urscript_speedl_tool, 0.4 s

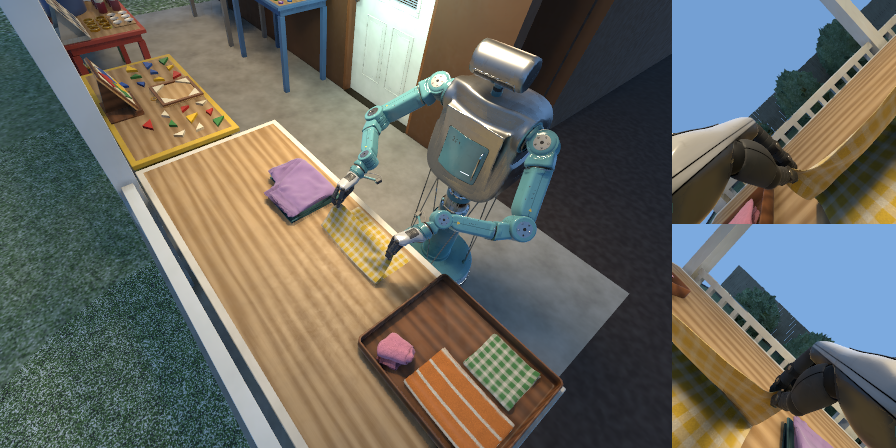R 46 1045 970, -36 86 -36, -60 -51 -61, 0, tips 14 39 125, 23 49 125, 4 48 125. L 234 1044 722, -45 86 -24, 76 51 41, 0, tips 15 -39 125, 21 -49 125, 4 -49 126. Base. Camera 1970, 3 77 64, 100 -4 0

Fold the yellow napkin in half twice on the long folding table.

speedl(in_tool([0.013, -0.099, -0.002, -0.10, 0.00, 0.00]), a=5) # right
rq_move(255) # right
set_thumb([0.000, 0.000, 0.000]) # right
set_index([0.000, 0.000, 0.000]) # right
set_middle([0.000, 0.000, 0.000]) # right
speedl(in_tool([0.013, 0.100, -0.001, 0.10, 0.00, 0.00]), a=5) # left
rq_move(255) # left
set_thumb([0.000, 0.000, 0.000]) # left
set_index([0.000, 0.000, 0.000]) # left
set_middle([0.000, 0.000, 0.000]) # left
set_base([0.000, 0.000, 0.000])
